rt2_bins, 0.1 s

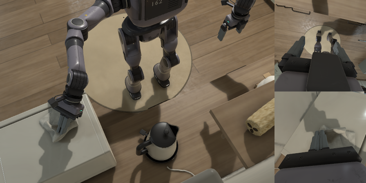R 592 -674 1217, 44 -61 -66, -81 -59 1, 5. L 458 184 1166, 0 0 -100, 0 -100 0, 94. Camera 979 -523 2121, -41 17 -90, 42 91 -2

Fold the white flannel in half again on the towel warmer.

0 127 133 136 132 119 119 169 128 128 128 128 128 128 0
